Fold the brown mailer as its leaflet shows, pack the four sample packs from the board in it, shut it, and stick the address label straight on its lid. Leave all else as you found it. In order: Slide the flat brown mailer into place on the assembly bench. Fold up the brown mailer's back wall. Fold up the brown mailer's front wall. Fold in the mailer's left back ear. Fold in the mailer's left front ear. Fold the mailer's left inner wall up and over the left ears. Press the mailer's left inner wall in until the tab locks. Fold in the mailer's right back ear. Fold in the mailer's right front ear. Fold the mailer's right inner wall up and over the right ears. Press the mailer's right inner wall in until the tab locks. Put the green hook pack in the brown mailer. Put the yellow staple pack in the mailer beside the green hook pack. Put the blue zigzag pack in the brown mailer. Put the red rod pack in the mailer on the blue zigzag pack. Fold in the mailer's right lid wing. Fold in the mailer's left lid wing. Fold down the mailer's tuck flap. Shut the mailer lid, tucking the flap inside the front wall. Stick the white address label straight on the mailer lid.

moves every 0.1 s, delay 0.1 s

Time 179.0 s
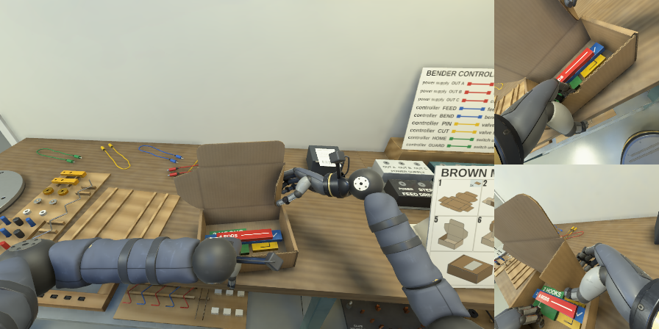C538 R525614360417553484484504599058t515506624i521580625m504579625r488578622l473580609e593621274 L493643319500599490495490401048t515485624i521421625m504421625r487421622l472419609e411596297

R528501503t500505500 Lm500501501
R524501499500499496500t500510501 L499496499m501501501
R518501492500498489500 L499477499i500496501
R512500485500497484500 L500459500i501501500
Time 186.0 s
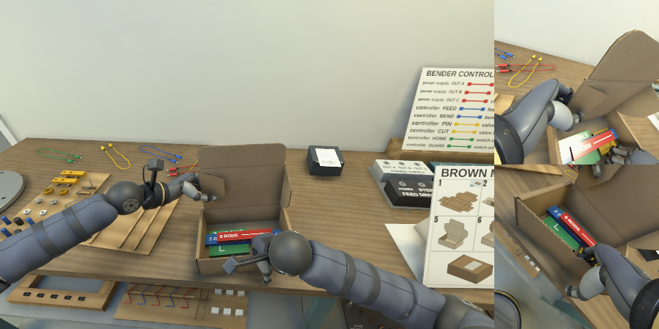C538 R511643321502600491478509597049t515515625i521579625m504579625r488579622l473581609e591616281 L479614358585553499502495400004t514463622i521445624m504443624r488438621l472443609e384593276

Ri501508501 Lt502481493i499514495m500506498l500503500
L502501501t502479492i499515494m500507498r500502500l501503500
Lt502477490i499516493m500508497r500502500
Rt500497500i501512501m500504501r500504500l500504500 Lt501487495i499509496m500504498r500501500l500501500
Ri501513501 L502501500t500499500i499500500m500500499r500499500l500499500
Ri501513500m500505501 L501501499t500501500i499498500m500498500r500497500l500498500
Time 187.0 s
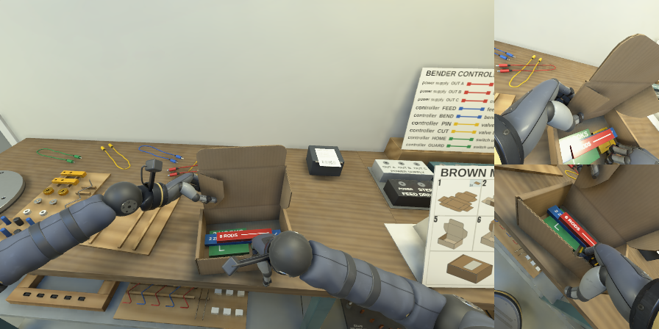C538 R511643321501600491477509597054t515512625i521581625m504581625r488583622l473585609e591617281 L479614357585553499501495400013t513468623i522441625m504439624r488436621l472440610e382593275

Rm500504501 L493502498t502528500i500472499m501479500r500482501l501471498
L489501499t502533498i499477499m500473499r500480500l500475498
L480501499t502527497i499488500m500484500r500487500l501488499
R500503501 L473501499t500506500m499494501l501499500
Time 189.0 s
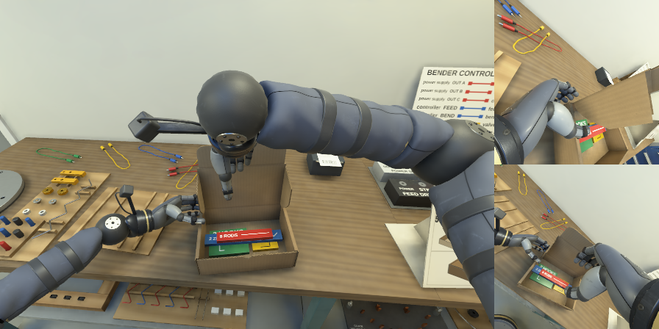C538 R490571333500600502492498600055t515512625i521582625m504582625r488583622l473585609e570540310 L472626353599515498501481402068t515495624i521412625m504412625r488411622l473410609e385608260

R486483547498500500500e483481497 L504501498503495497500
R488492551497500500500
R488500553497499500500
R489504553498499500500 L500500501500500500500
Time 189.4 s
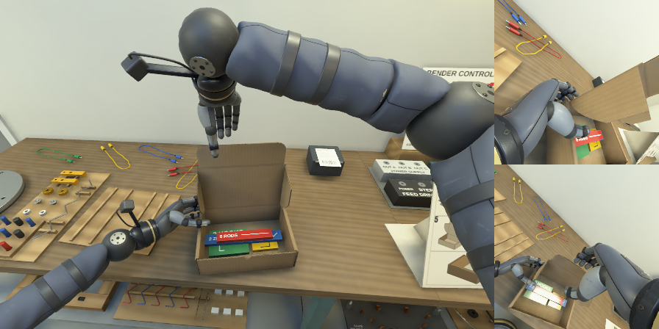C538 R483565356501600496492504600055t515512625i521582625m504582625r488583622l473585609e560536310 L473626353599510505507485401068t515495624i521412625m504412625r488411622l473410609e386611258

R490506552498500500500 L500500500
R493505542e471499498
R497504521500500500500
R500501506
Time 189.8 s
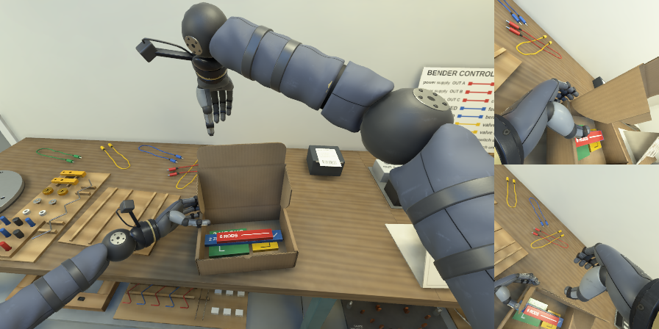C538 R480566372501600493492507599055t515512625i521582625m504582625r488583622l473585609e549536309 L473626353599510506507485401068t515495624i521412625m504412625r488411622l473410609e386611258

hold
hold
L500500500
R500501500
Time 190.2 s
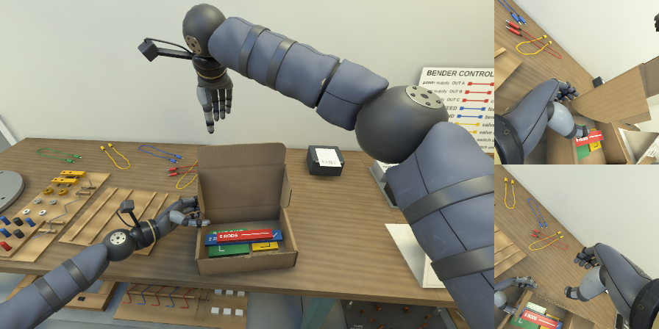C538 R480566373501600493492507599055t515512625i521582625m504582625r488583622l473585609e548536310 L473626353599510506507485401068t515495624i521412625m504412625r488411622l473410609e386611258

R500501499 L499499499
hold
hold
hold
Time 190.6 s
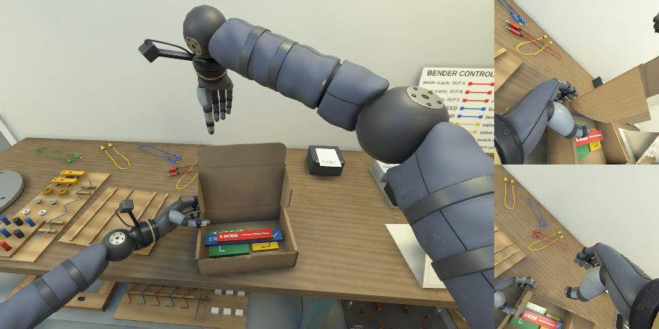C538 R480566373501600494492506599055t515512625i521582625m504582625r488583622l473585609e549537310 L473626353599510506507485401068t515495624i521412625m504412625r488411622l473410609e386611258

hold
R501513495 L500503499
R502524489 L501506498
R503522483501500500500 L501508499
R503515477503500500500 L501507499
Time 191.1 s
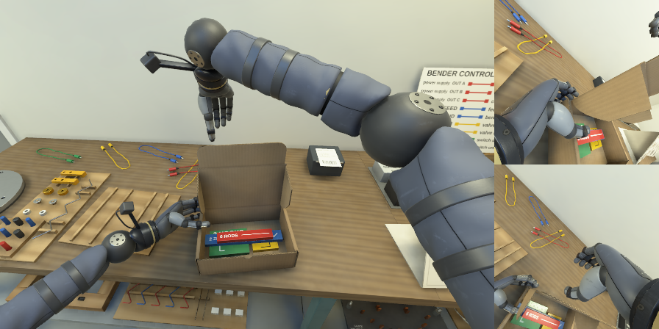C538 R481573370501600494492506599055t515512625i521582625m504582625r488583622l473585609e554540311 L473628352599510505507485401068t515495624i521412625m504412625r488411622l473410609e387612257

R503508472504500501500 L501504499
R503504469504500501500e519496499 L500502499
R503504469504500500500e516495498
R502506469505500500500
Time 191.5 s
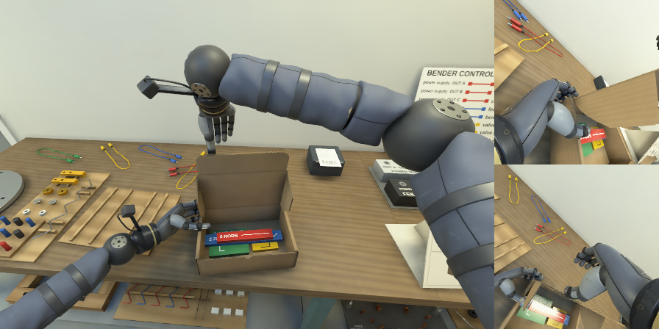C538 R482577357500600501492499600054t515513625i521582625m504582625r488583622l473585609e562540311 L473629352599510505507485401068t517495624i521412625m504412625r488411622l473410609e387613257

R502508469505500500500t499498499 Lt497500500
R503510470505500500500
R502513472505500500500t499496500
R502516474505500500500 Lt496500500
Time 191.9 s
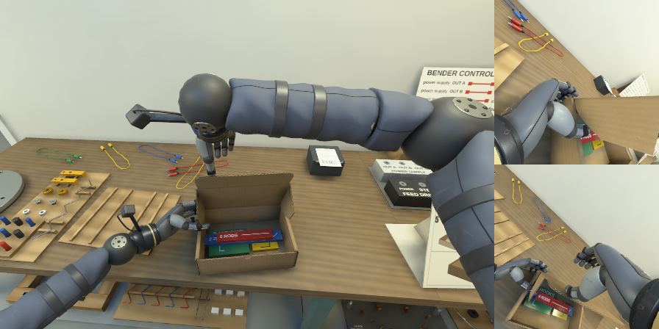C538 R483581343499599510492489599054t515514624i521582625m504582625r488583622l473585609e566541311 L473629352599510505507485401068t517495625i521412625m504412625r488411622l473410609e387613257

R502521478505500500500t500496500
R502527484504500500500t500495500e500509502
R501532492500500500500e499511502 Lt498499500
R500534501496500499500t500492501
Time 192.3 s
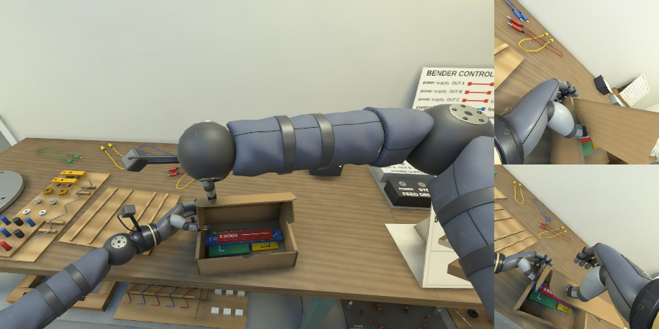C538 R483589336498599516492484598051t515516624i521582625m504582625r488583622l473585609e567544312 L473629352599511505507485401068t514495625i521412625m504412625r488411622l473410609e387613257

R499531509490500499500t499491501
R499526514485500499500 Lt498499499
R499517515484500498500
R499509515484499498500
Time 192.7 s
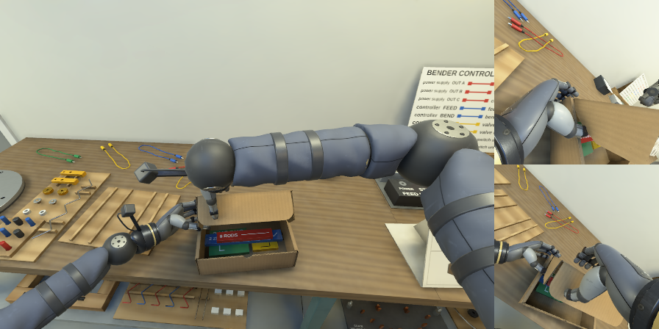C538 R483600339500600499493501600061t515506624i521582625m504582625r488583622l473585609e566551313 L473629352599511505507485401068t515495624i521412625m504412625r488411622l473410609e387613257

R499503516485500499500t500502500
R499501516486500499500t500505500
R499501511491500499500t500508500 Lt497500500
Rt501510500
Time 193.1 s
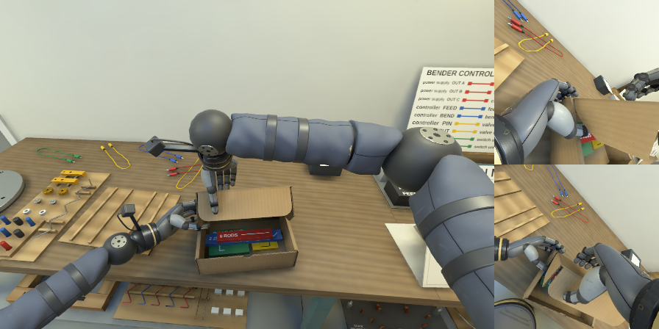C538 R483601344502597477492523597065t514503624i521582625m504582625r488583622l473585609e563552313 L473629352599511505507485401067t516494624i521412625m504412625r488411622l473410609e387613257

R500501503t501511500 Lt497501500
Rt501512500
Rt501512500 Lt496501500
Rt501511500
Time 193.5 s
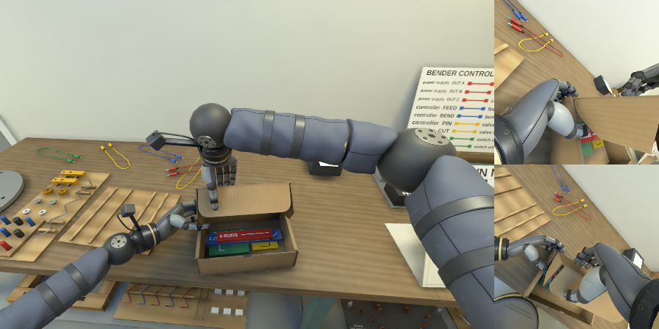C538 R482601344502597476493524597058t515510624i521582625m504582625r488583622l473585609e563552313 L473629352599511505507485401067t516494624i521412625m504412625r488411622l473410609e387613257

hold
Rt501508500
hold
hold
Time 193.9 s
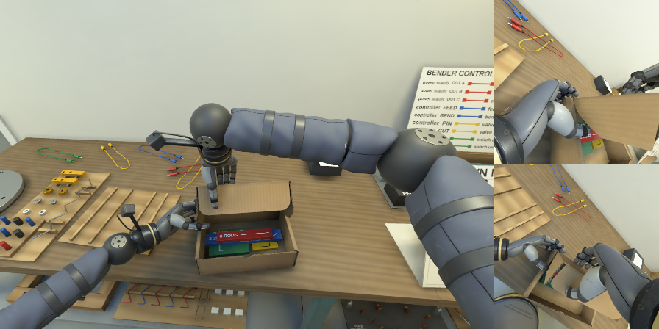C538 R482601344502597476493524597054t515513624i521582625m504582625r488583622l473585609e563552313 L473629352599511505507485401068t516495624i521412625m504412625r488411622l473410609e387613257

hold
Rt501505500 Lt496501500
L500501500
Rt502504500 L500498500
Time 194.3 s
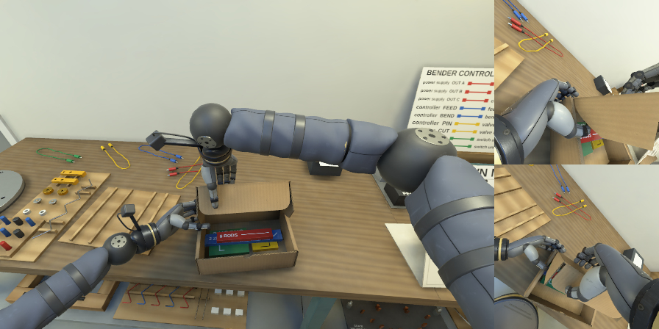C538 R483601344502597476493524597053t515514624i521582625m504582625r488583622l473585609e563552313 L473629352599511505507485401068t515495625i521412625m504412625r488411622l473410609e387613257

L499496500t496500500
Rt502503500 L497497501499505502500
L496499502498511504500
L494500503497513504500t501500500
